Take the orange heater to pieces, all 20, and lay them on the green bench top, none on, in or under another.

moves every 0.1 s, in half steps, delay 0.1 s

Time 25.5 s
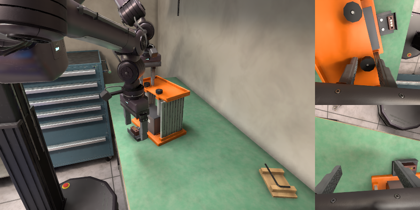C527 R481595388500600500443500582100e454497326 L489574444500600500400500494037e441464491

L496498501500610500500e503504498
L496498501500586500484
L497498502500540500500
hold
hold
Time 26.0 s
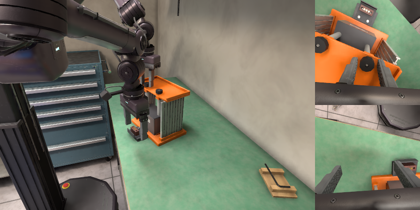C527 R481595388500600500443500582100e454497326 L489574443500600500420500560027e440463490

L497500502
hold
hold
hold
L497500502500454500500
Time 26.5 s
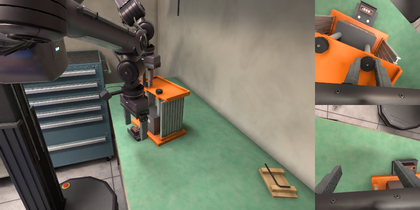C527 R481595388500600500443500582100e454497326 L489574443500600500420500559025e440463490

L497500502500408500500
L497500502500390500500
L497500502499390498500
L497500502499390498500
L497500502500390500500
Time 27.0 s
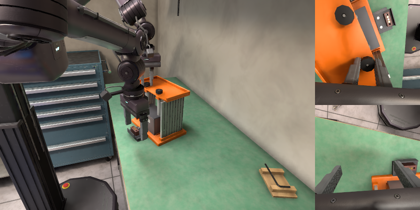C527 R481595388500600500443500582100e454497326 L489574443500600500406500467025e445470497

L497500502500390500500
L497500502500390500500
L497500502500390500500
L497500502500390500500
L497500502500390500500e512526509
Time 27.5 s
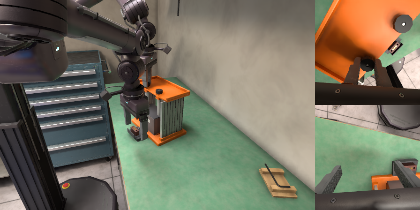C527 R481595388500600500443500582100e454497326 L489574443500600500482500402025e449479502

L497500502499390498500
L497500502500390500500e504512502
L497500502500390500500e503508498
L497500502500390500500e502502496
L497500502500390500500e502500496
